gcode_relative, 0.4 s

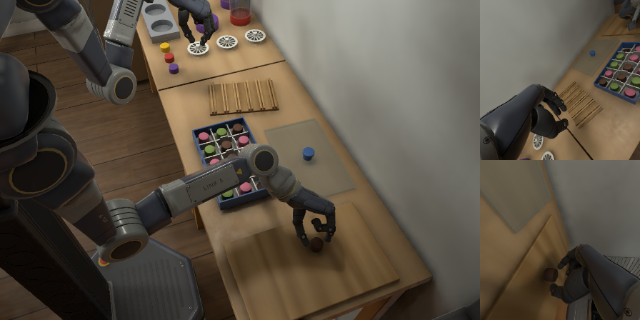R 528 -241 46, -5 -61 -79, 100 -8 0, 20, tips 15 22 124, 16 72 125, 6 43 73, -10 42 64, -22 40 59. L 399 325 211, 0 0 -100, -94 33 0, 13, tips 15 -33 124, 24 -61 126, 6 -61 126, -10 -40 66, -22 -39 59. Base. Camera 249 -578 852, 18 59 -79, 96 -29 0

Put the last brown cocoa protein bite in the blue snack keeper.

T1 G91 G1 X-1.5 Y-0.3 Z7.1 A7.2 B-0.8 C19.6 S20.6
T1 M100 (ring) 0.0 -0.7 1.2
T1 M100 (little) 0.8 -1.0 0.8
T2 G91 G1 X0.1 Y0.4 Z-0.2 A0.0 B0.0 C0.0 S13.2
